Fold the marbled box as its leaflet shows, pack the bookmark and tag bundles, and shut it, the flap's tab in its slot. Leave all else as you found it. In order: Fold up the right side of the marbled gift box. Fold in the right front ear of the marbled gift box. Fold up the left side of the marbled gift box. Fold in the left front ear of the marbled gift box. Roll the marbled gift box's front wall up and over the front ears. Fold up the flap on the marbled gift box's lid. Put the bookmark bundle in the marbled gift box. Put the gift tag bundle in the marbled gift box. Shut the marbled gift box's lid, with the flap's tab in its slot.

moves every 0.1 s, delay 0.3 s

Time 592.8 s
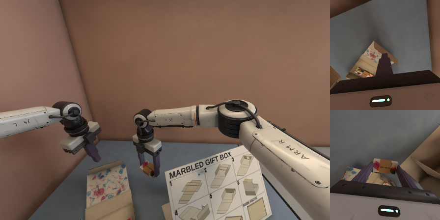C522 R478614341504600497584496446084e545532317 L420601346505599515520484597000e399526263

R464514467498469502500 L499534504501479502500
R466520469497470502500 L499531503501490503500
R469523471497471502500 L500520502
R473523474498475503500 L500508500
R483515483499485502500 L499501500501500501500
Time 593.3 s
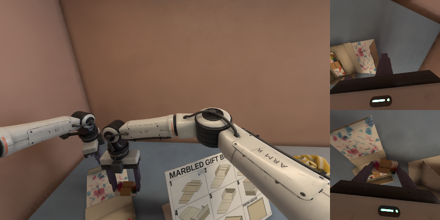C522 R458618321504600494600497506084e528537313 L418616354495599515460484590000e408534271

R494506494499494501500
R500502499
R501500500500500500500
hold
hold
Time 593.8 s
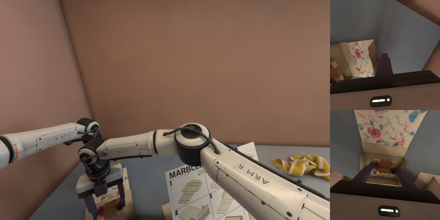C522 R447627310504599491591500542084e517545307 L417622355493598516457482589000e409537272

R500500500
hold
R499504499
R494521496502500501500
R490538493503500502500e490516493
R492535494503499501500
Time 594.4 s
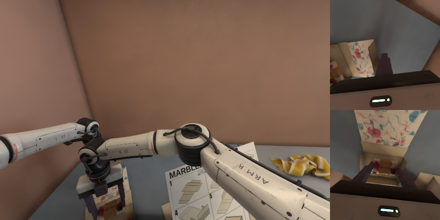C522 R447627309504599491591500542084e517545307 L417622354493598516457482589000e409537272

R497521498502500500514
R500509500500500501510
R500503500
R500501500500500500500
hold
